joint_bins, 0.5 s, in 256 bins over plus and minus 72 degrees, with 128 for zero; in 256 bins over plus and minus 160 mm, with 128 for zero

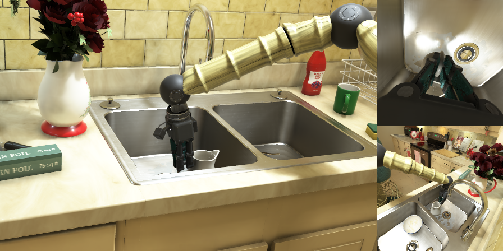R joints 118 36 35 80 -61 -71 -20, 836 -397 859, -14 -14 -98, 71 -70 -1, 13. Torso joints 584. Camera 400 843 1549, 30 -87 -40, -92 -37 10

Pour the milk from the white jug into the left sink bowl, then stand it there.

131 127 128 128 130 125 127 122 128
